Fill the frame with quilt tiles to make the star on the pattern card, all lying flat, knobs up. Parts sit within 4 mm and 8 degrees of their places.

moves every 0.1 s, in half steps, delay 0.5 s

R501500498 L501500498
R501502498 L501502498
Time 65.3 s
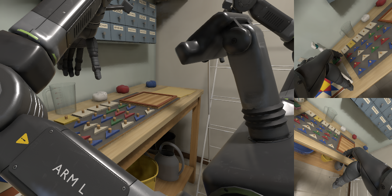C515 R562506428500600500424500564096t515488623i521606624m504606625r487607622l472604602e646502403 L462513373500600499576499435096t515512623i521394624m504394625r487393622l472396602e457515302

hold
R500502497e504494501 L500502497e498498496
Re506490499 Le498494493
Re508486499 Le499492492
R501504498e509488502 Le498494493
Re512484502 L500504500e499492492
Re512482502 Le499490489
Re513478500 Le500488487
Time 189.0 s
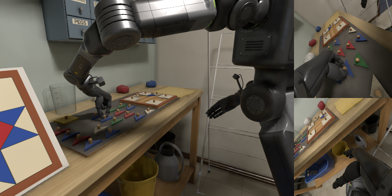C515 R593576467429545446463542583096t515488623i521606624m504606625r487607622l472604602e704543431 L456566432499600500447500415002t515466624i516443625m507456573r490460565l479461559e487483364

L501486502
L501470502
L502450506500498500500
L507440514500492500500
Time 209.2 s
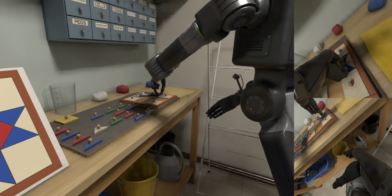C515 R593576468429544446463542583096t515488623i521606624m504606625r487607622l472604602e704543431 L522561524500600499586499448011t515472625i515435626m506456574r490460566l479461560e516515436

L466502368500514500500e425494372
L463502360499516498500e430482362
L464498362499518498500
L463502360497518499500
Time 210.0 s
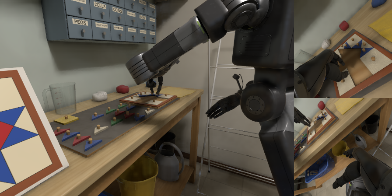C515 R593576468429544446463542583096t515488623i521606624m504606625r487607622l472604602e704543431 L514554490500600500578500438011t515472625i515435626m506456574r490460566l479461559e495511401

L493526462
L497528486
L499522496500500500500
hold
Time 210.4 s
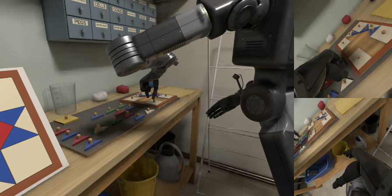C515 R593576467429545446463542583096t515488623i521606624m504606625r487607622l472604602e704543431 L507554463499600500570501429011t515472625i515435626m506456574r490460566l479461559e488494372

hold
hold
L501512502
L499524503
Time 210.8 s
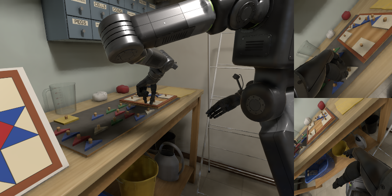C515 R593576468429545446463542583096t515488623i521606624m504606625r487607622l472604602e704543431 L505558455500600499568500427011t515472625i515435626m506456574r490460566l479461559e488491368

L500528500
L500526500
L503520501
L501514502
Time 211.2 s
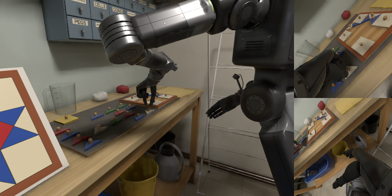C515 R593576467429545446463542583096t515488623i521606624m504606625r487607622l472604602e704543431 L505560455500600500568500427011t515472625i515435626m506456574r490460566l479461559e488492368

hold
hold
hold
Lt500493500i500506500
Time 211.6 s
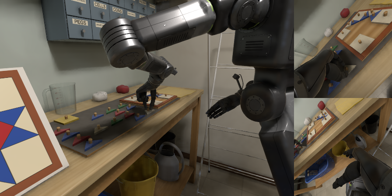C515 R593576467429545446463542583096t515488623i521606624m504606625r487607622l472604602e704543431 L505565455500600499568500427011t515472625i515435626m506456574r490460566l479461559e489494368

hold
Lt500493500i500507500
Lt500494500i501507500
Lt501496498i501505498
Lt501495498i501505498m500500498r500499498l500500498
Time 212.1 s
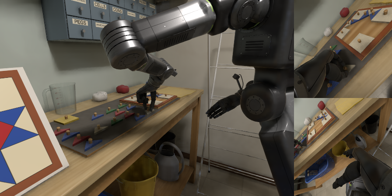C515 R593576467429545446463542583096t515488623i521606624m504606625r487607622l472604602e704543431 L505565455500600499568500427009t515470625i515436626m506456574r490460566l479461559e489494369

Lm500500497r500500497
Lm500500497r500500497l500500497
Lm500500497r500500497
hold
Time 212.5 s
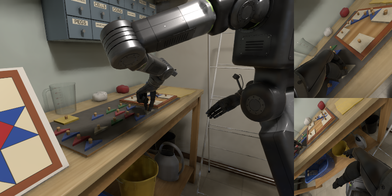C515 R593576467429545446463542583096t515488623i521606624m504606625r487607622l472604602e704543431 L505565455500600499568500427001t515465625i516441627m506456574r490460566l479461559e489494369

Lm500500498r500499498l500499499
hold
hold
hold
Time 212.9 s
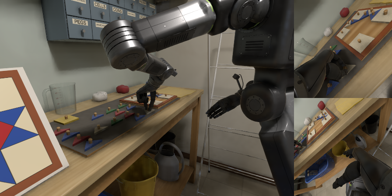C515 R593576467429545446463542583096t515488623i521606624m504606625r487607622l472604602e704543431 L505565455500600499568500427001t515465625i516441626m506456570r490460562l479461556e489494369

L501502502
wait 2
L501488502
L501472502
L503450508500502500500
L508442516
L520456542500508500500e496508536
L533482567500512500500e502542559
L543496595500516500500e510566586
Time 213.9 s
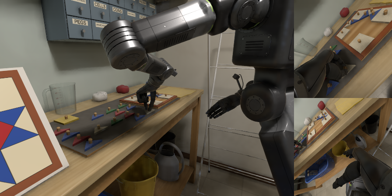C515 R593576467429545446463542583096t515488623i521606624m504606625r487607622l472604602e704543431 L505564455500600499568500427001t515465625i516441626m507456569r490459561l479460555e489493368

L549502610500520500500
L554502619500522500500
L554504617500520500500
L550504607500518500500
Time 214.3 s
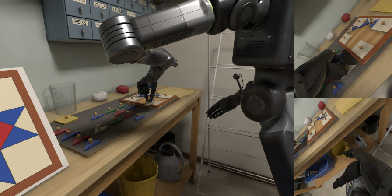C515 R593576467429545446463542583096t515488623i521606624m504606625r487607622l472604602e704543431 L508554461500600500565500424001t515465625i516441626m507456569r490459561l479460555e488495374

L541506589500516500500
L528516558500512500500
L515528531
L507530512503502501500
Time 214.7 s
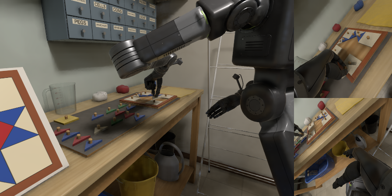C515 R593576468429545446463542583096t515488623i521606624m504606625r487607622l472604602e704543431 L518554483500600499554499416001t515465625i516441626m507456569r490459561l479460555e493508396

L503524503
hold
hold
hold
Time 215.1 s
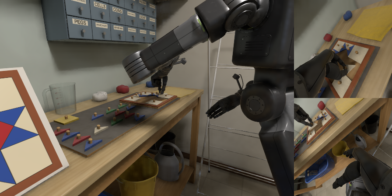C515 R593576468429544446463542583096t515488623i521606624m504606625r487607622l472604602e704543431 L525556499500600498546499411001t515465625i516441626m507456569r490459561l479460555e498513408

L500504500500492500500
L501506502500488500500
L501510504500490500500
L501512502
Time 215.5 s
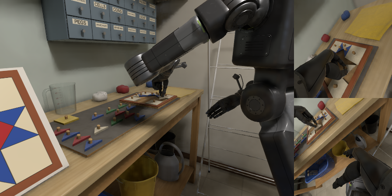C515 R593576468429545446463542583096t515488623i521606624m504606625r487607622l472604602e704543431 L525560500499600499545500411001t515465625i516441626m507456569r490459561l479460555e499514408

L502514499500496500500
L503512497500494500500
L505508496500486500500e507504506
L508504493500476500500e510508511
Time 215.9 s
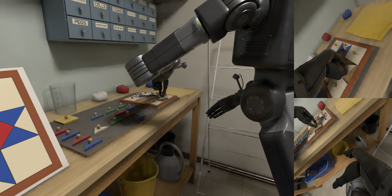C515 R593576468429545446463542583096t515488623i521606624m504606625r487607622l472604602e704543431 L525560500500600499550500413001t515465625i516441626m507456569r490459561l479460555e500515409

L511502490500470500500
L512504487500470500500
L507504491500476500500
L505504496500484500500t500497499i500503499
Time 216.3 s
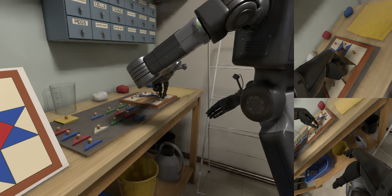C515 R593576468429545446463542583096t515488623i521606624m504606625r487607622l472604602e704543431 L526563500500600499553500415001t515465625i516441626m507456569r490459561l479460555e501516410

Lt500499500i500501500
L503502501t500501500i500499500
Lt500502500i500499500
Lt500502500i500498500
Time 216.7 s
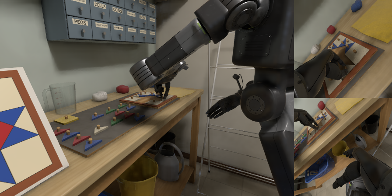C515 R593576468429545446463542583096t515488623i521606624m504606625r487607622l472604602e704543431 L528563498500600500569500428001t515465625i516441626m507456569r490459561l479460555e504520412

Lt500503500i500498500
Lt500505500i499494500m500500501r500500501l500500501
L500502500i499496500m500500502r500500502l500500502
hold
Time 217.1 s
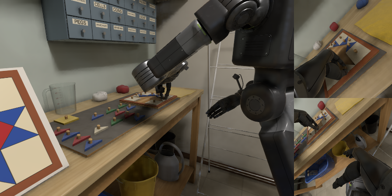C515 R593576468429545446463542583096t515488623i521606624m504606625r487607622l472604602e704543431 L528563498500600500573500431003t515466625i516440626m507456569r490459561l479460555e505520413

Lm500500502r500500502l500500502
Lm500500502r500500502
Li500500499m500500502
Lm500500502r500500502l500500501
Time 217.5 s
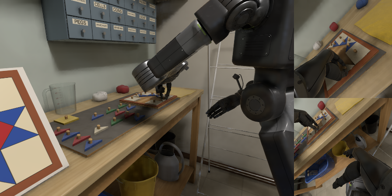C515 R593576468429545446463542583096t515488623i521606624m504606625r487607622l472604602e704543431 L528563498500600500572500431009t515470625i515436626m507456569r490459561l478460556e505520413

hold
L500500500r500501501
Ll501501501
L500498500
L500498500
L500496500
hold
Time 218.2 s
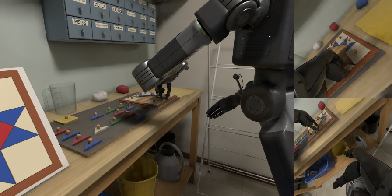C515 R593576468429545446463542583096t515488623i521606624m504606625r487607622l472604602e704543431 L528563498500600500572500431011t515472625i515435625m507456574r490460566l478460559e505520413

hold
hold
L500492500
L500482500
L497468497500498500500
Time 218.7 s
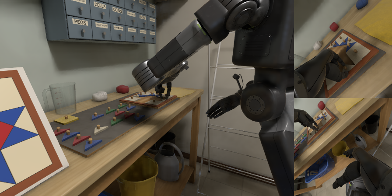C515 R593576468429545446463542583096t515488623i521606624m504606625r487607622l472604602e704543431 L528562498500600500572500431011t515472625i515435625m507456574r491460566l479461560e505520413

L493464486498496501500
L477472461498488501500
L460490432500480500500e472486446
L443502402500472500500e463482418
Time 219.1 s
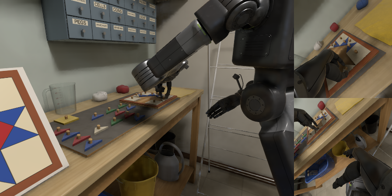C515 R593576468429545446463542583096t515488623i521606624m504606625r487607622l472604602e704543431 L528560498500600500572500431011t515472625i515435625m507456574r491460566l479461560e505519413

L433502386500466500500e462474401
L427502378500464500500e463466392
L428502379500464500500e466454391
L429502381497464499500e470440394
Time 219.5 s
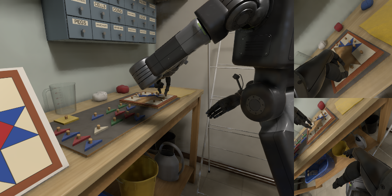C515 R593576468429544446463542583096t515488623i521606624m504606625r487607622l472604602e704543431 L524555490500600499578500437011t515472625i515435625m507456574r491460566l479461560e501517408

L427500384497464499500e473424399
L427502384498464501500e477408404
L426502380498462501500
L427498382500464500500
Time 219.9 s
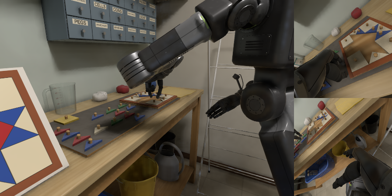C515 R593576467429545446463542583096t515488623i521606624m504606625r487607622l472604602e704543431 L510555466500600500591500458011t515472625i515435625m507456574r491460566l479461560e493510386

L425498383500464500500
L427500384498464501500
L427504384498464501500
L427504382500464500500
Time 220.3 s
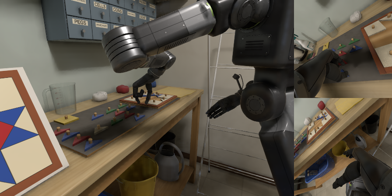C515 R593576467429545446463542583096t515488623i521606624m504606625r487607622l472604602e704542431 L495555442500600500598500483011t515472625i515435625m507456574r491460566l479461560e489491366

L429504381499462498500
L429502383497462499500
L431500389498464501500
L439502397498468501500
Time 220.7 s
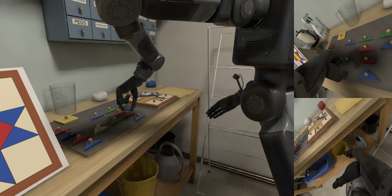C515 R593576467429545446463542583096t515488623i521606624m504606625r487607622l472604602e704542431 L480555417500600500600500508011t515472625i515435625m507456574r491460566l479461560e489462357

L450506412500474500500
L468516442500482500500
L484524468498490501500
L496524489498496501500
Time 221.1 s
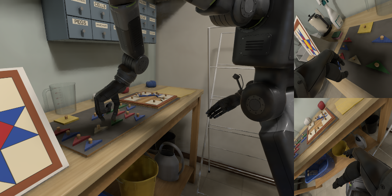C515 R593576467429545446463542583096t515488623i521606624m504606625r487607622l472604602e704542431 L465555393501600500594499534011t515472625i515435625m507456574r491460566l479461560e494444355

L501516497
L503508503
hold
hold
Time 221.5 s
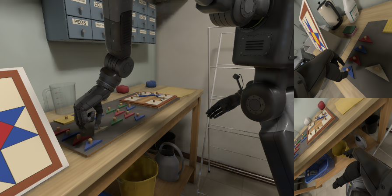C515 R593576467429545446463542583096t515488623i521606624m504606625r487607622l472604602e704542431 L458558380501600500588499547011t515472625i515435625m507456574r491460566l479461560e494442355

hold
hold
L503512501
L503522501
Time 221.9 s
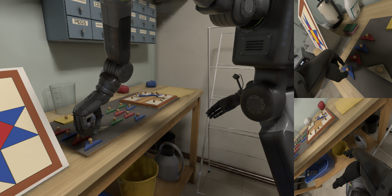C515 R593576467429545446463542583096t515488623i521606624m504606625r487607622l472604602e704542431 L458560379501600500588499547011t515472625i515435625m507456574r491460566l479461560e494444355

L502528499
L503526501
L503518501
L501510502
L501504502
hold
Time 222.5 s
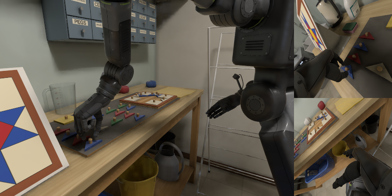C515 R593576467429545446463542583096t515488623i521606624m504606625r487607622l472604602e704542431 L458564379501600500588499547011t515472625i515435625m507456574r491460566l479461560e493447355

Lt500496500i500502500
L501502502t500495500i500504500
Lt500495500
Lt500494500i500504501
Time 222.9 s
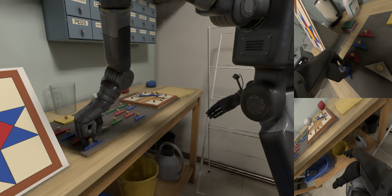C515 R593576467429545446463542583096t515488623i521606624m504606625r487607622l472604602e704542431 L458566379501600500588500547011t515471624i515435625m507456574r491460566l479461560e492450355

Lt500494499i500504500
Lt501494500i501506500
Lt500499500i501507500
Lt501497499i501504499
Lt501494498i501504498m500500498r500499498l500500498
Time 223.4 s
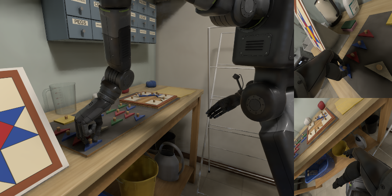C515 R593576467429545446463542583096t515488623i521606624m504606625r487607622l472604602e704542431 L458566379501600500588499547004t515467625i515439626m507456574r491460566l479461560e492449355

Lm500500497r500500497
Lm500500497l500500497
Lt500495498m500500497r499500497
L501494502
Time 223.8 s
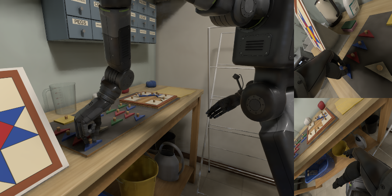C515 R593576467429545446463542583096t515488623i521606624m504606625r487607622l472604602e704542431 L458566379500600500588500547002t515466625i516442627m507456574r491460566l479461560e492449355

L501482502r500499498l500499498
L502460506
L504438511500504500500
L516438531500512500500
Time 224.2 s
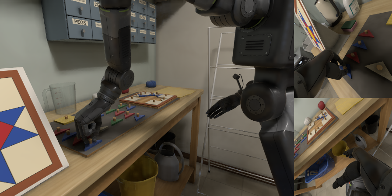C515 R593576467429545446463542583096t515488623i521606624m504606625r487607622l472604602e704542431 L458566379500600500588500547001t515465625i516442626m507456570r490460562l479461557e492450355

L531462561500522500500
L549488593499534498500
L559500615500544500500
L565504625500548500500
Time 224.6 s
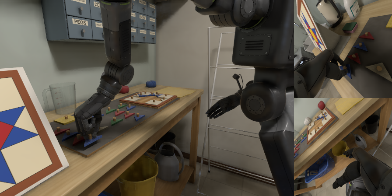C515 R593576467429545446463542583096t515488623i521606624m504606625r487607622l472604602e704542431 L458559380501600500589500546001t515464624i516441626m507456569r490459561l478460555e494443355

L571504634500550500500
L571502634500552500500
L572502631500552500500
L570500632502550499500
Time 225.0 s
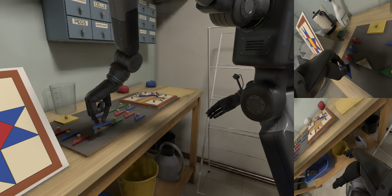C515 R593576467429545446463542583096t515488623i521606624m504606625r487607622l472604602e704542431 L467553396501600500597499526001t515464624i516441626m507456569r490459561l478460555e494443355

L569500636502550499500
L570500638502550499500
L572504638500552500500
L571504636501552502500e515620586
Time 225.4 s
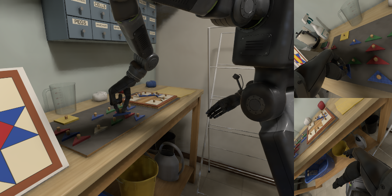C515 R593576467429545446463542583096t515488623i521606624m504606625r487607622l472604602e704542431 L481554423501600499599499490001t515464624i516441626m507456569r490459561l478460555e489462357

L572502631501552502500
L572500631502552499500
L572502631502550499500
L567504624502548499500
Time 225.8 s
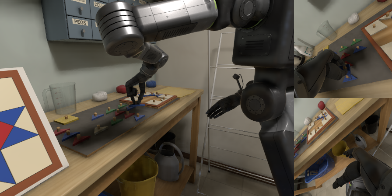C515 R593576467429545446463542583096t515488623i521606624m504606625r487607622l472604602e704542431 L495553451501600499590499456001t515464624i516441626m507456569r490459561l478460555e489494366

L558504611500544500500
L543514582500532500500
L528528552502520499500
L511534524t501496499i500505498m500500499
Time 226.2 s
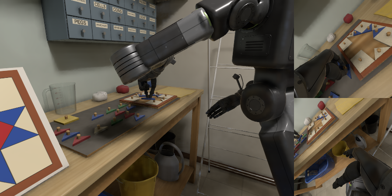C515 R593576467429545446463542583096t515488623i521606624m504606625r487607622l472604602e704543431 L510553477500600499568499427001t515464624i516441626m507456569r490459561l478460555e494511387

L503532508502504499500
L501522502
Le497496499
hold
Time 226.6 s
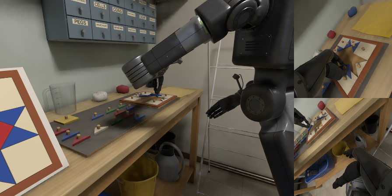C515 R593576468429545446463542583096t515488623i521606624m504606625r487607622l472604602e704543431 L519555495500600499549499413001t515464624i516441626m507456569r490459561l478460555e499516402

hold
hold
hold
hold
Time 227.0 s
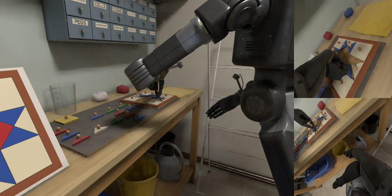C515 R593576468429545446463542583096t515488623i521606624m504606625r487607622l472604602e704543431 L520560497500600499547499412001t515465624i516442625m507456568r490459561l478460555e499517402

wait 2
L500504500
L502506499
L503510501
L503514501
L503514501
L502510499
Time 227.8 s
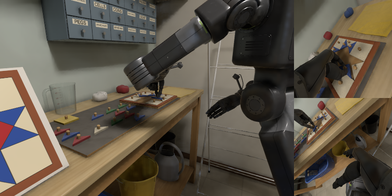C515 R593576468429545446463542583096t515488623i521606624m504606625r487607622l472604602e704543431 L519560497500600499547500412001t515465624i516442625m507456568r490459561l478460555e499516402

L503506497
L504506494
L504506494
L502506495t500497499i500503499
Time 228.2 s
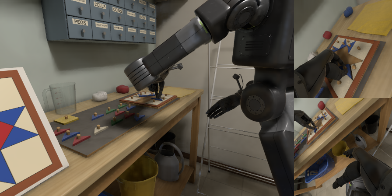C515 R593576468429545446463542583096t515488623i521606624m504606625r487607622l472604602e704543431 L520562497500600499547499412001t515465624i516442625m507456568r490459561l478460555e500517402

Lt500499500i500501500
Lt500501500i500499500
L502502499t500502500
Lt500502500i500498500
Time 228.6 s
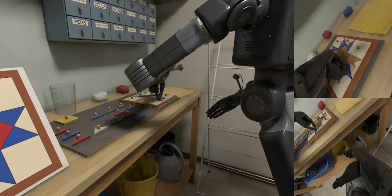C515 R593576468429545446463542583096t515488623i521606624m504606625r487607622l472604602e704543431 L520563496500600499547500412001t515465624i516442625m507456568r490459561l478460555e500518401

Lt500503500
Lt500505500i499496500m500500501r500500501l500500501
Li499496499m500501503r500500502l500500502
Lm500501504r500501503
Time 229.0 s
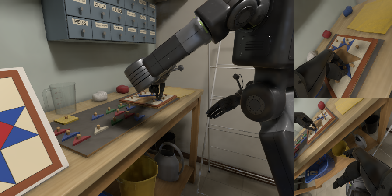C515 R593576468429545446463542583096t515488623i521606624m504606625r487607622l472604602e704543431 L520563495500600499547500412003t515465624i516440626m507456568r490459561l478460555e500518401

Li500499500r500501503l500500502
Lm499500502
Lm499500502r500500502l500500502
Ll501501502
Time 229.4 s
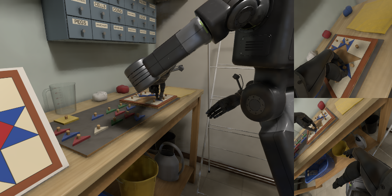C515 R593576468429545446463542583096t515488623i521606624m504606625r487607622l472604602e704543431 L521563495500600499547499412009t515470624i515437625m507456570r490459561l478460556e500518401

L500500500
L500498500
L500496500
L501496502
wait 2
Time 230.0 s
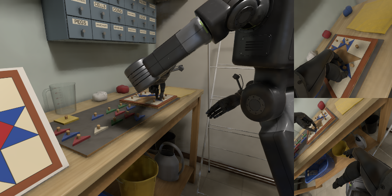C515 R593576468429545446463542583096t515488623i521606624m504606625r487607622l472604602e704543431 L521563495500600499547499412010t515471624i515435625m506457574r490460565l479461559e500518401

L500502500
hold
hold
L500494500
